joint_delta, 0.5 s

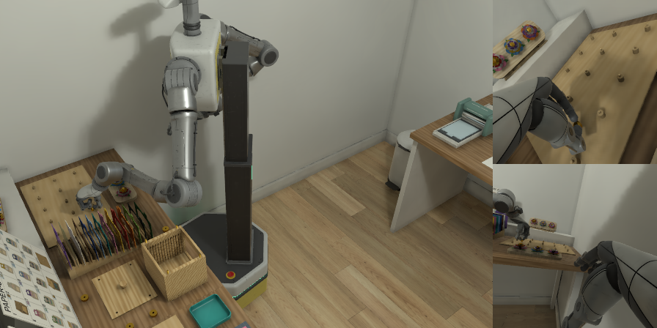R joints -55 37 -25 134 105 -6 -76, 162 -140 58, 32 54 -78, 87 16 47, 104, tips 9 -10 133, 25 112 135, 6 113 135, -11 113 131. L joints -8 43 -31 116 3 -58 53, 463 335 24, 0 -3 -100, -99 -10 0, 0, tips 18 -39 123, 19 -63 124, 7 -47 74, -11 -44 66. Torso joints 869. Base. Camera -226 1709 1349, 3 -79 -62, -100 -4 0

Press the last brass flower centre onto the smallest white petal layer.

Rt500500500i500500500m500500500r500500500 L508519492548522481482499t500496499i501503499m500500500r500500500 B500500500
